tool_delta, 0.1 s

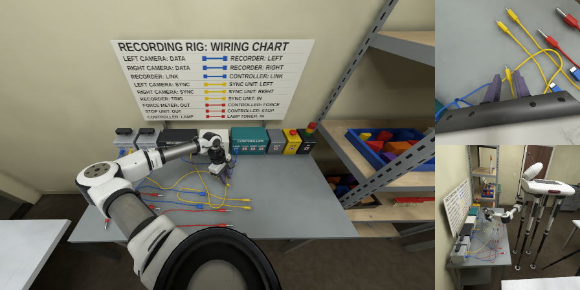R 44 615 370, 30 93 -23, -60 0 -80, 28. Base. Head 0 46. Camera 669, 0 72 70, 100 0 0

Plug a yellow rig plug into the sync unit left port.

R496500514503485493500 B500500500 E501500
